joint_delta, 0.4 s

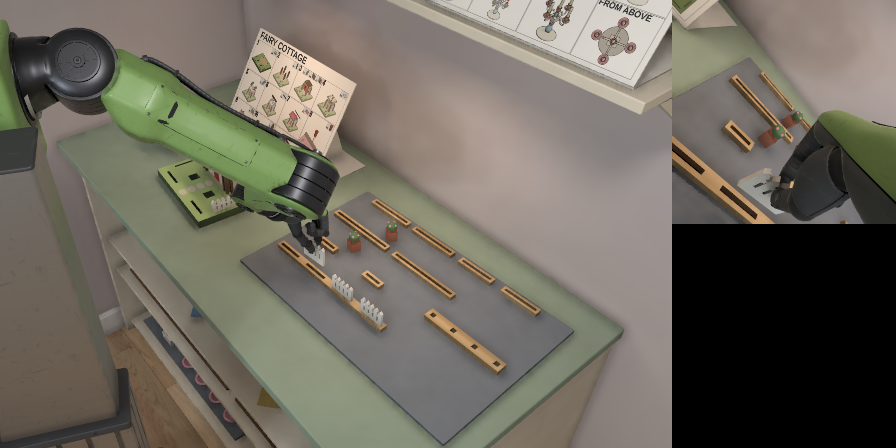R joints -43 55 107 -73 95, 202 -523 916, -21 -16 -96, 43 -90 6, 0, tips 15 40 124, 16 56 125, 7 45 63, -10 42 56. Torso joints 890. Base. Camera -821 -268 1859, 73 -22 -64, -28 -96 1

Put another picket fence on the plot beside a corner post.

R463541564477476501t501512495i502488496m500500500r500500500 B500500500
